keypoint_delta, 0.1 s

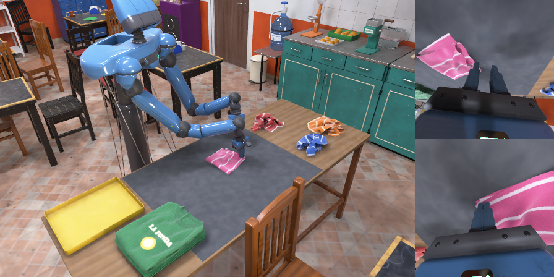R 166 1152 1520, 10 99 1, -76 9 -64, 2. L 156 1083 1657, 9 91 -40, 97 1 25, 26. Base. Camera 1981, -2 56 83, 100 3 0

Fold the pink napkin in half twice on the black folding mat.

R508504506495501498488500492 L488499493509504516503504505 B500500500
